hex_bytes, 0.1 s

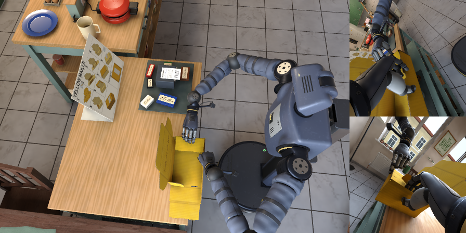R 59 1375 517, -8 81 -58, -10 -59 -80, 28, tips 15 27 123, 21 69 125, 4 70 125, -13 68 122, -28 68 110. L 126 1376 383, -18 98 1, 1 2 -100, 32, tips 15 -14 125, 15 -79 125, 6 -43 74, -10 -40 66, -21 -39 59. Base. Camera 2304, -2 90 43, 100 3 0

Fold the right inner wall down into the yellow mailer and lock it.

8017FD80380C7FC800DFE800800800800800800800800800800800800800800800800800800800800800A98800800800800800800800800800800800800800800800800800800
